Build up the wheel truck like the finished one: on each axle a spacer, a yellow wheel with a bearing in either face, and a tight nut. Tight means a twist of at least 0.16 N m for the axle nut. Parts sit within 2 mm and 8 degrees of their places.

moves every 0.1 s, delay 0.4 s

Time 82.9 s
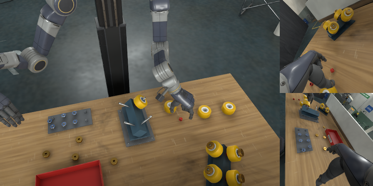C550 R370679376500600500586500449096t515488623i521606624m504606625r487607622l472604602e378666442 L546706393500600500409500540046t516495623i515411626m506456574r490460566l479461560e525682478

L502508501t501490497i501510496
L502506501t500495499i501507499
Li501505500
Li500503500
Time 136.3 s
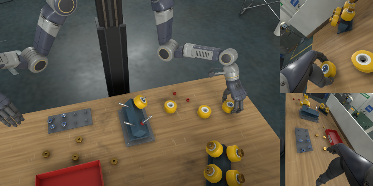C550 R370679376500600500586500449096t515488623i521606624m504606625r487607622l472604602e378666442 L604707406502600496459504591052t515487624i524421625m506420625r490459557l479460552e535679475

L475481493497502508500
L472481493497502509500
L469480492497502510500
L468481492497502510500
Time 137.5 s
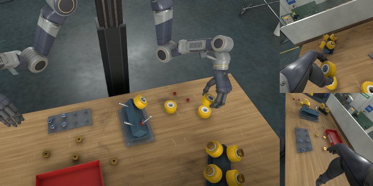C550 R370679376500600500586500449096t515488623i521606624m504606625r487607622l472604602e378666442 L569683395465593485465502594052t515487624i524421625m506420625r490458556l478459551e532679471

L467493490496502509500
L467494491497502509500
L466495490497502509500
L465496490497502509500
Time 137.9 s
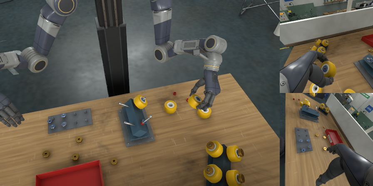C550 R370679376500600500586500449096t515488623i521606624m504606625r487607622l472604602e378666442 L554679390453586482468502595052t515487624i524421625m506420625r490458556l478459551e529680472

L466497490497502508500
L469500491497502507500
L472503492498501506500
L476505494498500505500
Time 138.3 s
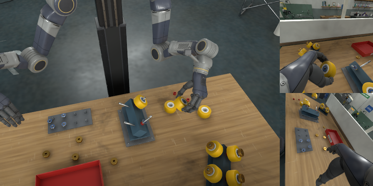C550 R370679376500600500586500449096t515488623i521606624m504606625r487607622l472604602e378666442 L538676385441578480470502596052t515487624i524421625m506420625r490458556l478459551e525681474

L479506496
L485507497
L490507498
L494507499
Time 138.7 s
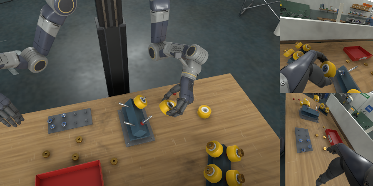C550 R370679376500600500586500449096t515488623i521606624m504606625r487607622l472604602e378666442 L525676381434572479472502596052t515487624i524421625m506420625r490458556l478459551e523681476

L495506500
L495504500
L496503500
L498501501
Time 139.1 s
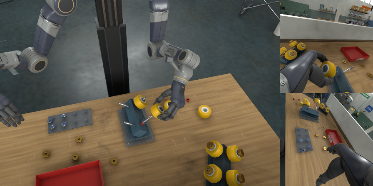C550 R370679376500600500586500449096t515488623i521606624m504606625r487607622l472604602e378666442 L517679379432570478472503596052t515487624i524421625m506420625r490458556l478459551e522682479

hold
hold
hold
hold
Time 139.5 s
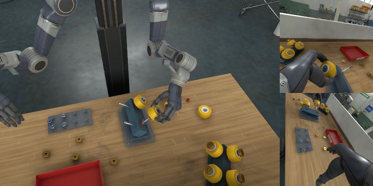C550 R370679376500600500586500449096t515488623i521606624m504606625r487607622l472604602e378666442 L515682378432570478472503596052t515487624i524421625m506420625r490458556l478459551e521682481

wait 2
L498501501500501499500
L496503501
L496504501500500499500
L497504500
L497504500
L497504500
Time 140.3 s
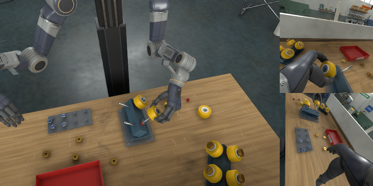C550 R370679376500600500586500449096t515488623i521606624m504606625r487607622l472604602e378666442 L514682378433571479473503596052t515487624i524421625m506420625r490458556l478459551e521682481

L496504500
L496503500
L497503501
L498503501
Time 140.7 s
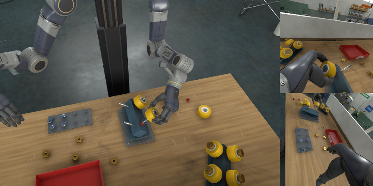C550 R370679376500600500586500449096t515488623i521606624m504606625r487607622l472604602e378666442 L512685378433571479473503596052t515487624i524421625m506420625r490458556l478459551e521683482

hold
hold
hold
hold
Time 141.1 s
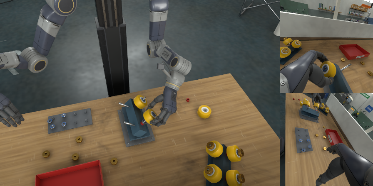C550 R370679376500600500586500449096t515488623i521606624m504606625r487607622l472604602e378666442 L510687377433571479473503596052t515487624i524421625m506420625r490458556l478459551e521683483

hold
hold
hold
L500499502
L499499502
L499500501
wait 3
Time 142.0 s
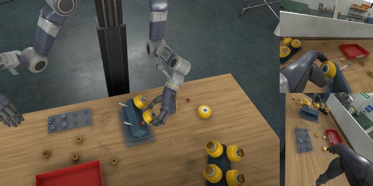C550 R370679376500600500586500449096t515488623i521606624m504606625r487607622l472604602e378666442 L510687377433571479473503596052t515487624i524421625m506420625r490458556l478459551e521683483

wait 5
L500499500
hold
L500500500
L501500500
hold
hold
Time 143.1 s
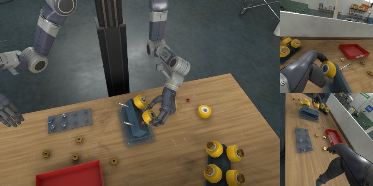C550 R370679376500600500586500449096t515488623i521606624m504606625r487607622l472604602e378666442 L509687377433571479473503596052t515487624i524421625m506420625r490458556l478459551e521683483

hold
Lt501469494m500515496r500499499l500499500
hold
hold
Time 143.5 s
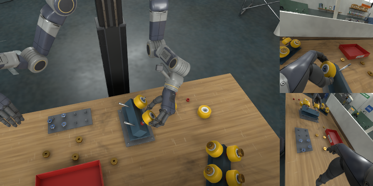C550 R370679376500600500586500449096t515488623i521606624m504606625r487607622l472604602e378666442 L509687377433571479473503596052t515487624i524421625m506420625r490458556l478459551e521683483

hold
hold
hold
L501500502
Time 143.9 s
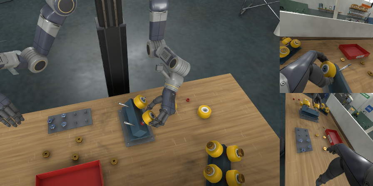C550 R370679376500600500586500449096t515488623i521606624m504606625r487607622l472604602e378666442 L509687377433571479473503596052t514487624i524421625m506420625r490457556l478458551e521683483

L500500503t504469493
hold
L500500502
hold
hold
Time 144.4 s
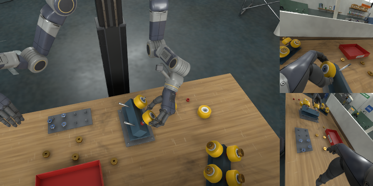C550 R370679376500600500586500449096t515488623i521606624m504606625r487607622l472604602e378666442 L509687377433571479473503596052t513487624i524421625m506420625r490457556l478458551e521683483

hold
hold
hold
hold
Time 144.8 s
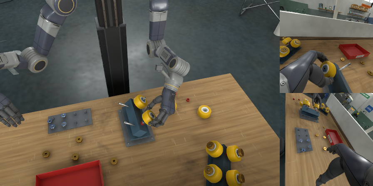C550 R370679376500600500586500449096t515488623i521606624m504606625r487607622l472604602e378666442 L509688377433571479473503596052t514487624i524421625m506420625r490457556l478458551e520683483

hold
L500499501
hold
L500500501
L500500501
hold
L500499501
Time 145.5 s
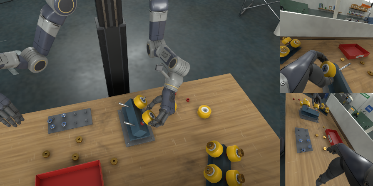C550 R370679376500600500586500449096t515488623i521606624m504606625r487607622l472604602e378666442 L509688377433571479473503596052t515487624i524421625m506420625r490457556l478458551e520683483

L500500501
hold
hold
L501500501
hold
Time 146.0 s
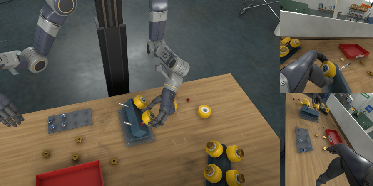C550 R370679376500600500586500449096t515488623i521606624m504606625r487607622l472604602e378666442 L509688377433571479473503596052t515487624i524421625m506420625r490457556l478458551e520683483

hold
hold
hold
hold
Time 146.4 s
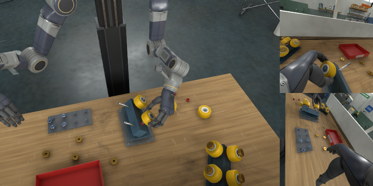C550 R370679376500600500586500449096t515488623i521606624m504606625r487607622l472604602e378666442 L509688377433571479473503596052t515487624i524421625m506420625r490457556l478458551e520683483

hold
L500500501
L499501500
L498501501
L498500501
L498501501
L498501501
L498501500
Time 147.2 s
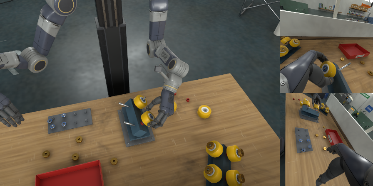C550 R370679376500600500586500449096t515488623i521606624m504606625r487607622l472604602e378666442 L508689377433571479473503596052t515487624i524421625m506420625r490457556l478458551e520683484

L497501500
L497501500
hold
L499499501
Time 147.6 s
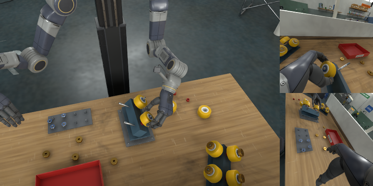C550 R370679376500600500586500449096t515488623i521606624m504606625r487607622l472604602e378666442 L507690376433571479473503596052t515487624i524421625m506420625r490457556l478458551e520683484

L499499501
hold
hold
hold
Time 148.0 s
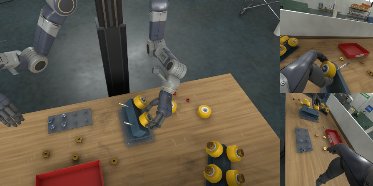C550 R370679376500600500586500449096t515488623i521606624m504606625r487607622l472604602e378666442 L506690376433571479473503596052t514487624i524421625m506420625r490457556l478458551e520683484

Lt502484498i499507499m500508498
Lt501500500i500501500m500501500
Lt500501500i500498500m500499500
Lt500502500i500497500m500497500
Lt501503500i500496500m500496500
Lt501507500i500493500m500492500r500501502l500501501
Lt501510500i500490500m500490500r500502506l501502505
Lt501507500m500494500r500501504l500501503
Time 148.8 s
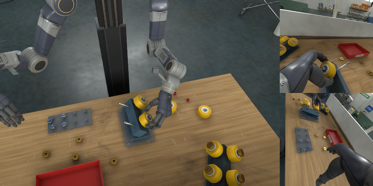C550 R370679376500600500586500449096t515488623i521606624m504606625r487607622l472604602e378666442 L506690376433571479473503596056t513490624i524420625m506418626r490457556l478458551e520683484

Lt501503500r500503504l501502505
Lr500501505l501501504
hold
Ll500500502
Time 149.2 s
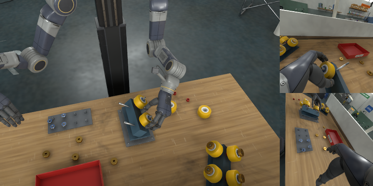C550 R370679376500600500586500449096t515488623i521606624m504606625r487607622l472604602e378666442 L505690376433571479473503596069t514496624i524413625m506411626r490458558l478459552e520683484

Lr500500502l500500501
Lr500500501l500500501
hold
L503497502
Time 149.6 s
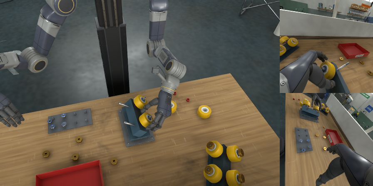C550 R370679376500600500586500449096t515488623i521606624m504606625r487607622l472604602e378666442 L506690376433571479473503596075t515499624i524408625m506408626r490460564l479461558e520683484

L506494503
L510490504
L513486505
L514482504t500497500i500502500m500501499
L512478502501501498500t500488500i500506500m500505499r500499498l500500499
L505476497501503495500t500499500i500501500m500501500r500499500l500501500
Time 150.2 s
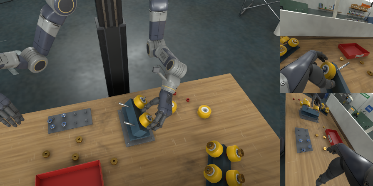C550 R370679376500600500586500449096t515488623i521606624m504606625r487607622l472604602e378666442 L507689377433571479473503596075t515499624i524408625m506408626r490460566l479461559e520683483

L495476491500505492500t500490500i500506500m500506500r500500499l500500499
L486478486500506488500t500501500i500502500m500503500r500500501l500500501
L481482482501507486500t500492500i500505500m500504500l501500500
L477486479501508486500t500501500i500502500m500502500r500500501l500500501
